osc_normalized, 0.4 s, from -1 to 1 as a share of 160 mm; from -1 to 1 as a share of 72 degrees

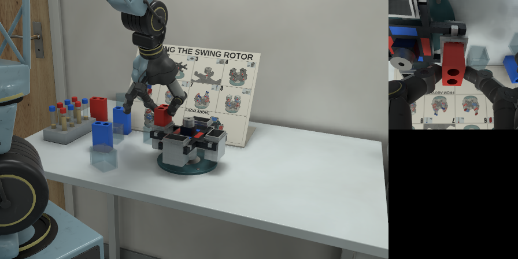R 574 142 148, 36 15 -92, -33 94 2, 26, tips 0 -27 175, 30 97 176, 0 23 178, -30 108 170. Base. Camera -213 -663 514, 70 61 -36, 67 -74 3

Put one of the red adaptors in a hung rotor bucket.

[-0.001, 0.002, -0.062, 0.000, 0.000, 0.000, 0.85, 0.000, 0.000, 0.000, 0.000, 0.000, 0.000, 0.000, 0.000, 0.000, 0.000, 0.000, 0.000, 0.000, 0.000, 0.000]
